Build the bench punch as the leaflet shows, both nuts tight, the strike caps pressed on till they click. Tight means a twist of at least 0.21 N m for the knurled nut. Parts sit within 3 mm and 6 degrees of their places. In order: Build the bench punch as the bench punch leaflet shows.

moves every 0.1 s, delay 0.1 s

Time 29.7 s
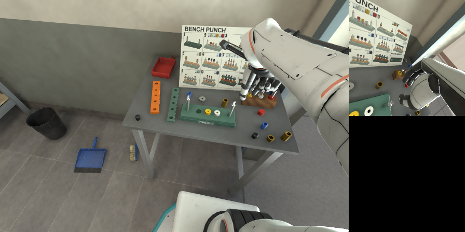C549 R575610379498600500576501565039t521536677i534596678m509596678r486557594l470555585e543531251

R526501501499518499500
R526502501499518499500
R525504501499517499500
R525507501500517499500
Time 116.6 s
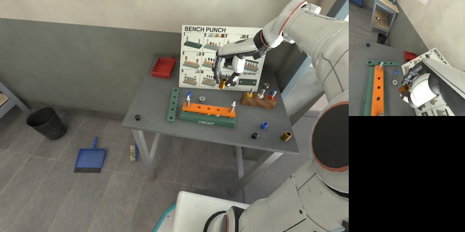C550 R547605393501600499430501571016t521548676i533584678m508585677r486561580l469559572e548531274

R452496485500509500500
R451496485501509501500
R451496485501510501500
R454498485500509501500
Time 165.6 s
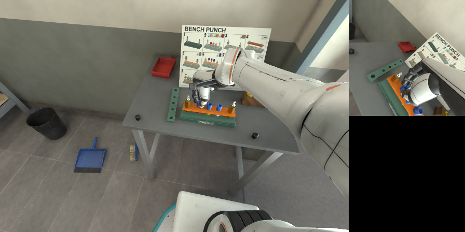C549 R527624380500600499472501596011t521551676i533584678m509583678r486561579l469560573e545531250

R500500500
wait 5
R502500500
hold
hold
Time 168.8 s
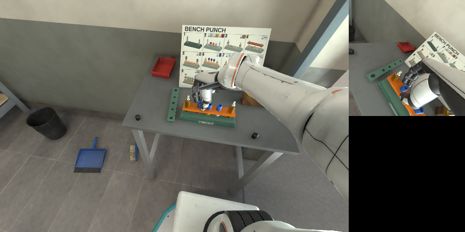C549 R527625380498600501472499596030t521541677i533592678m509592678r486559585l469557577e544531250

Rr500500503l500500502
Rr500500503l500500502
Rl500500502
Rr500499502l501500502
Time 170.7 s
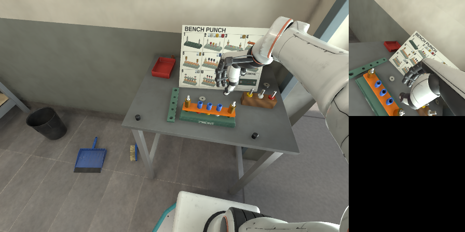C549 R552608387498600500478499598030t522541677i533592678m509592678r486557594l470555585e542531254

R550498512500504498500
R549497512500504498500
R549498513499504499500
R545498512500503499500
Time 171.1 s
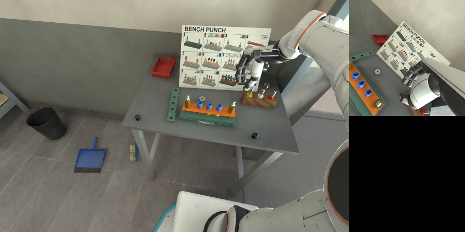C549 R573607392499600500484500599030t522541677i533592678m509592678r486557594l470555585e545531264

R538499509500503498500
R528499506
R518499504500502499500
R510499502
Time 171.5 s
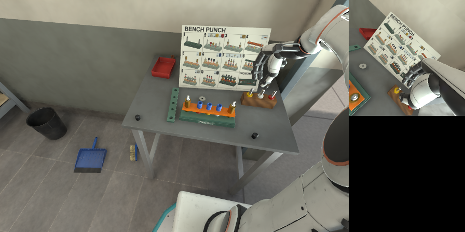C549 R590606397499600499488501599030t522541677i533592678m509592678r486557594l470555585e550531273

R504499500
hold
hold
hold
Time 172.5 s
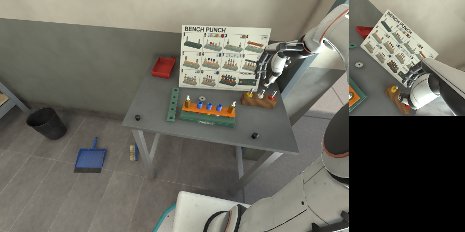C549 R593606398500600499489501599030t522541677i533592678m509592678r486557594l470555585e551532274

Rt500498500i500503500m500500499
Rt499487502i499517503m499489492
Rt499467503i496537503m499474467
Rt500458501i492546499m500471445
Rt501460497i493536496m502484448
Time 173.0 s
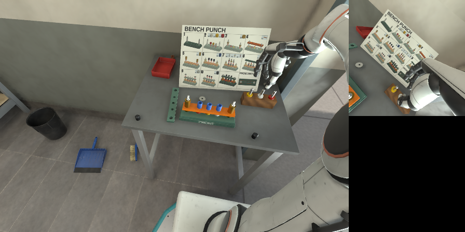C549 R593606398500600499489501599055t521519680i531619682m506571656r486557594l470555585e551532274

Rt501473495i492521495m501495466
Ri495508497m500499485
Rm500499492
Rm500501495
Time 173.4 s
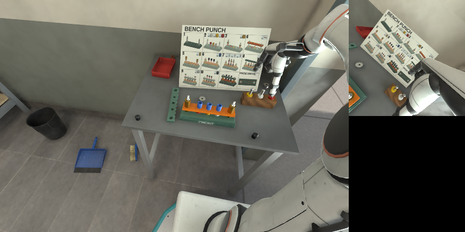C549 R593606398500600499489501599097t522485675i522646677m509560610r486557594l470555585e551532274

hold
hold
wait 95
R503501501t500510502i500496501
R506504502t500516502i500490501
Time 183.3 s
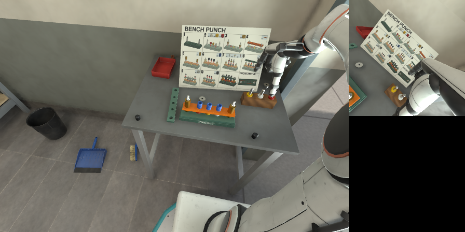C549 R593606398500600499489501599097t522484675i522644678m509562606r486557594l470555585e551532274

R509507502t500516501i500490500
R512508503t500511500i500493499
R512509504t500510500i500493499
R511509504t499511500i499490500
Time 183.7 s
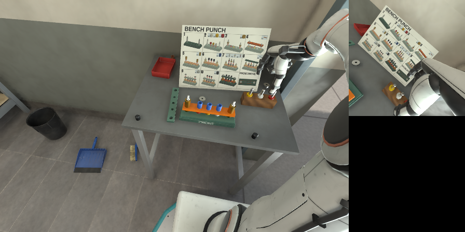C549 R597610399500600499489501599073t522503677i522632678m509562606r486557594l470555585e553532277

R510511503t500511500i500489500
R508512501t500509500i500489500
R505513500t500509500i500489500
R503515500t500509500i500489500
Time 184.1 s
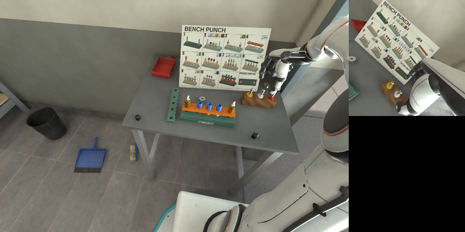C550 R601615401499600499489501599053t522516677i522618678m509562606r486557594l470555585e555533281

R501515500t500509500i500488500
R500514499t500509500i500488500
R500512499t500509500i500487500
R500511499t500510500i500487500
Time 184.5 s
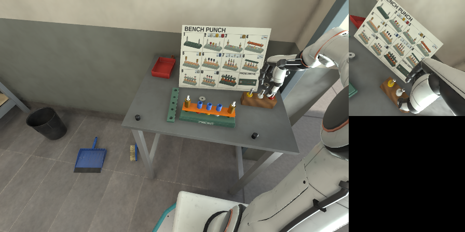C550 R602621401500600499489501599035t521527677i522603678m509561606r486557594l470555585e557534282

R499507499t500511500i500488500
R499504499t500512500i500493500
Rt500502499i500496499
R500500499t500506498i500492498m500500497r500500497l500501498
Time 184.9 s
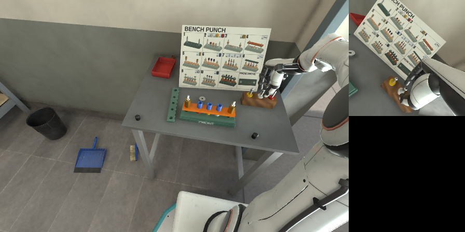C550 R602624401500600499489501599015t522540677i522591679m509561606r486557594l470555585e557534283

Rt500503500i500499500m500501500r500499500l500501500
Rt500504500i500497500m500500499r500500499
Rt500505499i500496499m500500498r500500498l500500498
Rt500501500i500502500m500500501r500500501l500499501
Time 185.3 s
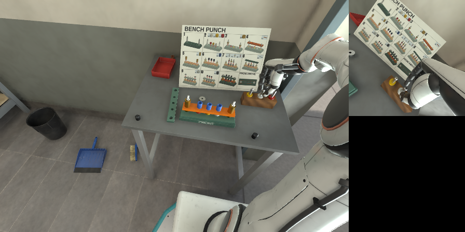C550 R602625401500600499489501599010t522543676i522587678m509562604r486557593l470556584e557534283

Rl500499501
Ri499505501
Rt500501500i500499500
R501499499t500504500i500496500
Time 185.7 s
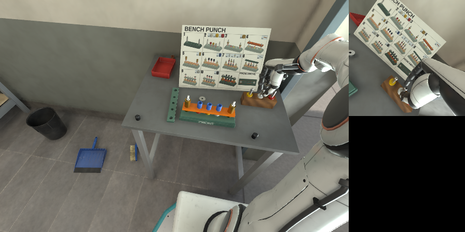C550 R602625401500600499489501599010t522544676i522589678m509562606r486557594l470555585e557534283

Rt500505500
R501500499i500496500
Rt499504500i500496500
Ri500496500
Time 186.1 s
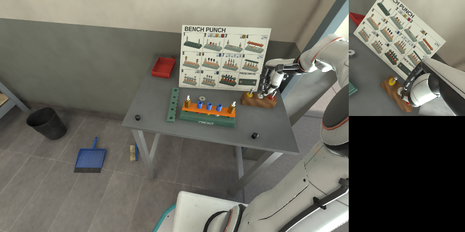C550 R602625401500600499489501599003t522549676i522584678m509562606r486557594l470555585e557534283

Rt500501500i501496500
Rt500498500i500495500
Rt500502499i500498499
Rt501507498i501495498m500500497r500501497l500501498
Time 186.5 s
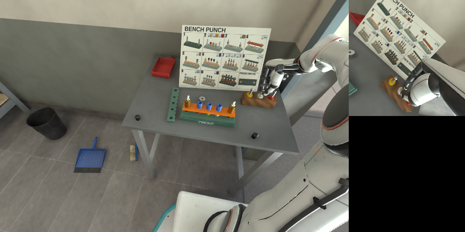C550 R602625401500600499489501599001t521549677i523580679m509562606r486557594l470555585e557534283

Rt501513497i501493497m500499495r500500496l501501496
Rt501512497i501491497r500500496
Rm500500495r500500496l501501496
Rm500500495r500500496l501501496
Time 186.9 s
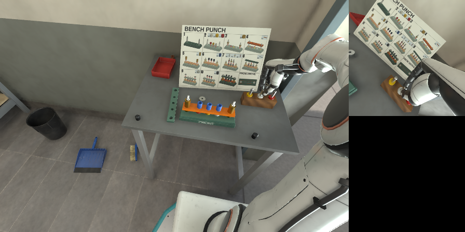C550 R602625401500600499489501599000t521552676i523580678m509562600r486557589l470556581e557534283

Rr500500496
Rm500500496r500501496l500501497
Rm500500496r500501496l500500497
hold
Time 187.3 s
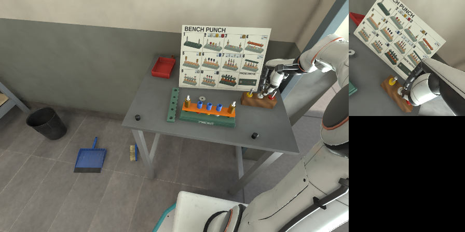C550 R602625401500600499489501599000t521552676i523580678m509562595r486558584l470558576e557534283

Rm500500496r499501496l500501497
R500498499
R500495499m500501496r499502498l500501498
R500491498
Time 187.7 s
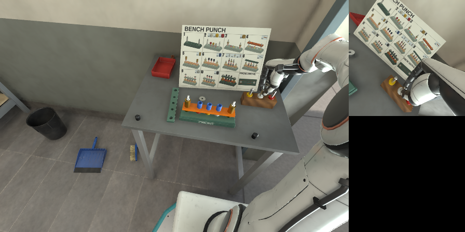C550 R602625401500600499489501599000t521552676i523580678m509562591r486558581l469559573e557534283

R500487498m500502498r500502499l500501499
R500484499
R499482500
R499483500
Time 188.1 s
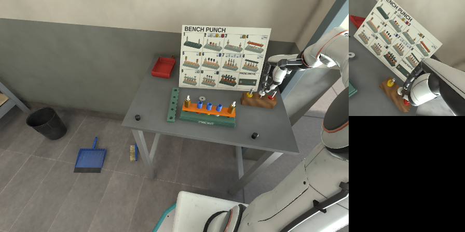C550 R602619401500600499489501599000t521552676i523580678m509564589r486560580l469560572e556534282

R500483499
R500483499
R500486499
R499488499
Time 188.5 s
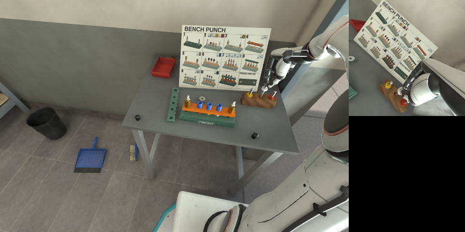C550 R602612401500600499489501599000t521552676i523580678m509564589r486560580l469560572e556533281

R500491499
R500494499
hold
hold
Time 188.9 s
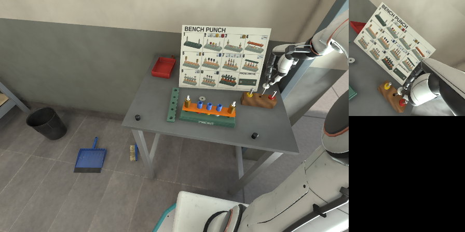C550 R602609401500600499489501599000t521552676i523580678m509564589r486560580l469560572e555533280

hold
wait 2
R499489498
R497478498
R493468496
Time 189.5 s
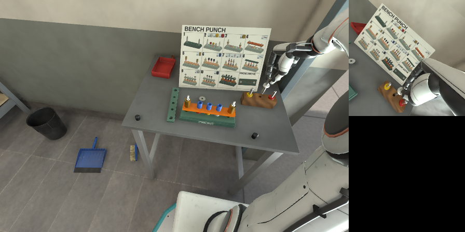C550 R602606400500600499489501599000t521552676i523580678m509564589r486560580l469560572e555533280

R487467493500499500500
R477474488
R467488484500498500500
R461496483500497500500
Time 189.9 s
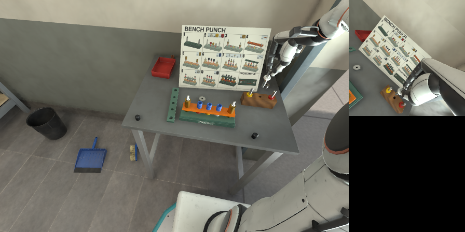C550 R594595397500600500488500599000t521552676i523580678m509564589r486560580l469560572e552532275

R460498483500497500500
R461498483500497501500
R462497484500497501500
R462497484500497501500
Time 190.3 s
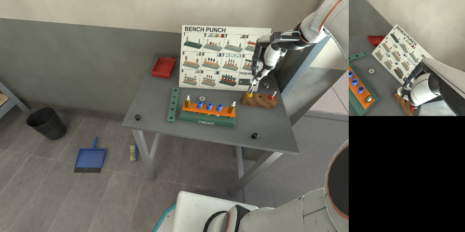C549 R577595390500600501484499599000t521552676i523580678m509564589r486560580l469560572e545530263

R462497483499497501500
R462497483499497501500
R462498484500497501500
R462501483500497501500
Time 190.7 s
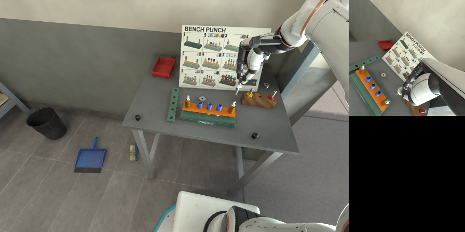C549 R560594383500600501480499598000t521552676i523580678m509564589r486560580l469560572e541531252

R466505484
R478514490500498501500
R491521496
R499520499
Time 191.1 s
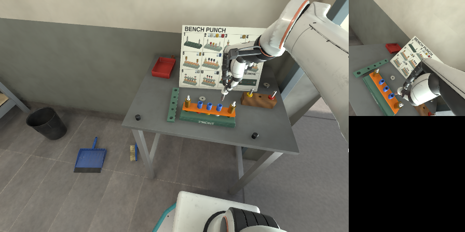C549 R548598377500600501477499597000t521552676i523580678m509564589r486560580l469560572e540533243

R500513500
R501505500
hold
hold
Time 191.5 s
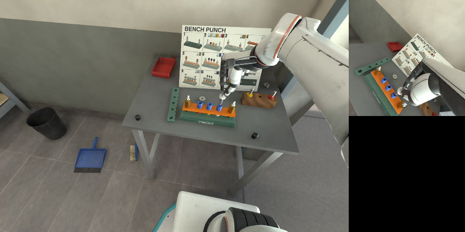C549 R548603377499600501476499597000t521552676i523580678m509564589r486560580l469560572e540532243

R500499499
hold
hold
hold
hold
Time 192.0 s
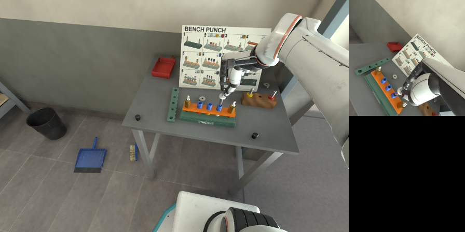C549 R548603377499600501476499597000t521552676i523580678m509564589r486560580l469560572e540533243

hold
R501500500
hold
hold
R501499499
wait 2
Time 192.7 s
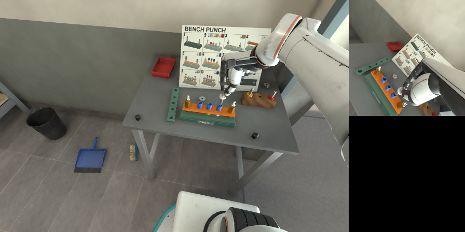C549 R548603377499600501476499597000t521552676i523580678m509564589r486560580l469560572e540532243

R500501500
R501503499
R501504499
R500505499
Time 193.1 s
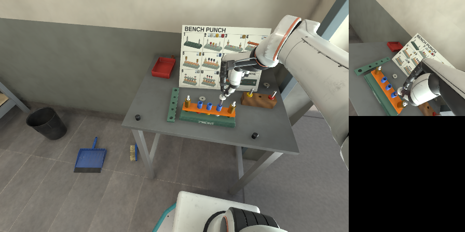C549 R548604377499600501476499597000t521552676i523580678m509564589r486560580l469560572e540532243

R500505500
R501505500
R501505500
R500505499t502510497r499501499
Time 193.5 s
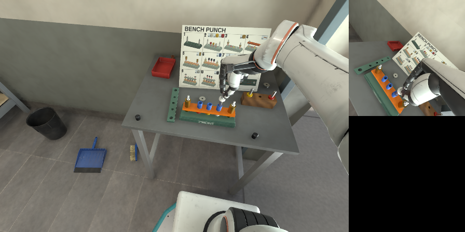C549 R548607377499600501476499597000t521552676i523580678m509564589r486560580l469560572e540532243

R500506499
R501506500
R501507500
R500507500
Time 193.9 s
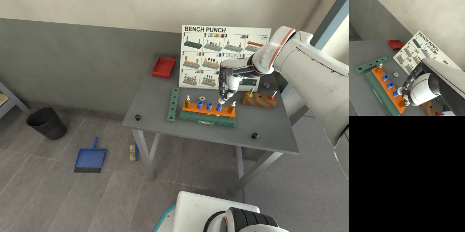C549 R548610377499600501476499597000t521552676i523580678m509564589r485561579l469560572e540532244

R500507500
R500506500
hold
R501500499
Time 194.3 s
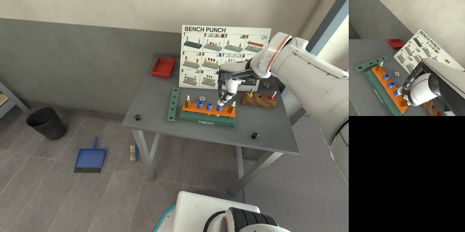C549 R548613377499600501476499597000t521552676i523580678m509564589r485561579l469560572e541532245

hold
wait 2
R500500499
R499501499
R499501499
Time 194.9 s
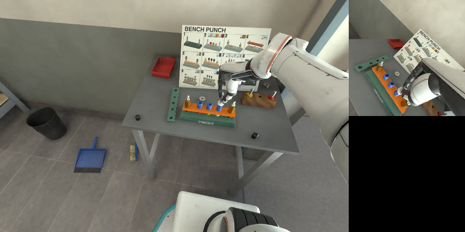C549 R548613377499600501476499597000t521552676i523580678m509564589r485561579l469560572e541532244

R500502500
R500503500
R500503499
R500502499
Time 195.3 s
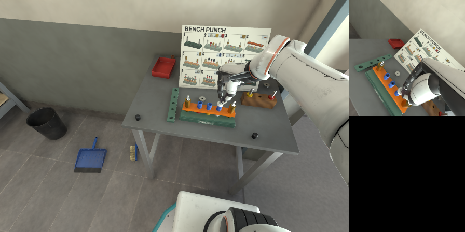C549 R548614377499600501476499597000t521552676i523580678m509564589r485561579l469560572e541532245

R500502500
hold
hold
hold
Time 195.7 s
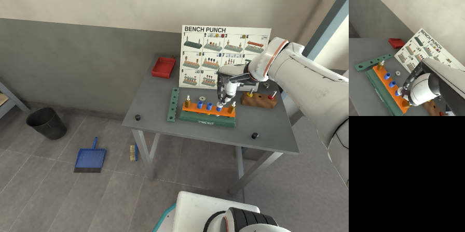C549 R548615377500600501476499597000t521552676i523580678m509564589r485561579l469560572e541532245

Rt501505499i501495499
Rt500499500i500499500
Ri500501500
Rt500498500i500502500
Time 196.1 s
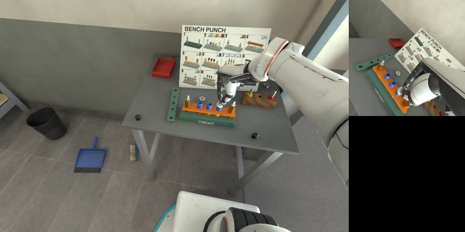C549 R548615377499600501476499597000t521551676i523581678m509564589r485561579l469560572e541532245

Rt500499500
Rt500498500i499503500
Rt501494500i499507500m500497504r500498505l501497503
R501500499i499507500m500499505l500498504
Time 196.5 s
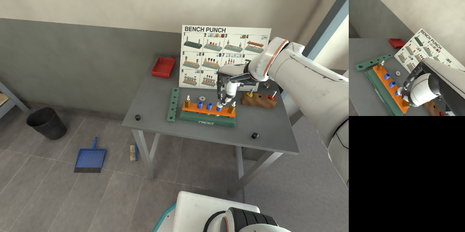C549 R548615377499600501476499597004t521549676i522583678m509564589r485561579l469560572e541532245

Rt500495500m500498510r500498510l501497508
Rr500499507l501499505
Rm500500504r500500505
Rm499500503r500500503l500500502
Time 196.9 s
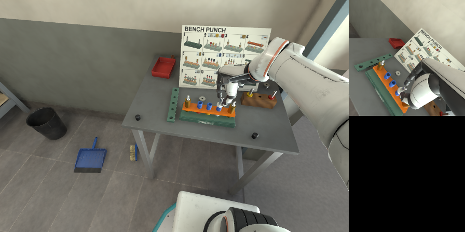C549 R548615377499600501476499597012t521543676i522590678m509562599r486558589l469556580e541532245

Rm499500503r500500503l500500502
Rl500500502
Rm500500503r500499502l501500502
Rm500500503l501500502
Rm500500503r500499501
Rl500499502
Rl500499501
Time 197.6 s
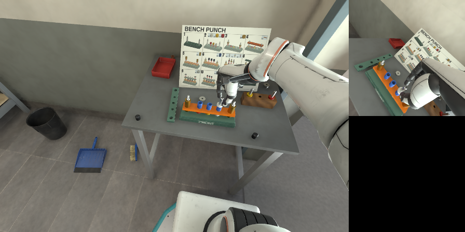C549 R548615377499600501476499597012t521543676i522590678m509561605r486557594l470556584e541532245

R500494500
R500484500
R506477503500501500500
R516477509
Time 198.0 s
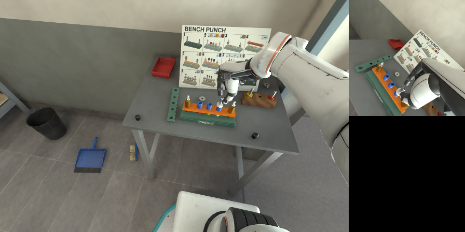C549 R548611377499600501477499597012t521543676i522590678m509561605r486557594l470555585e541532244

R527484516499501500500
R534494520499502500500
R537501521
R538502521500502500500
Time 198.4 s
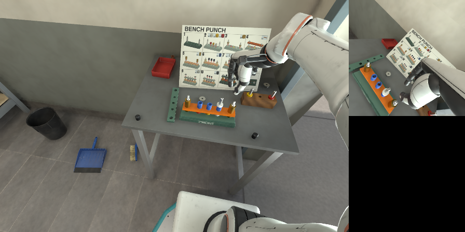C549 R560606385499600500479500598012t521543676i522590678m509561605r486557594l470555585e541531252

R538502521500503499500
R537502521
R537503521500502499500
R536505520500503499500
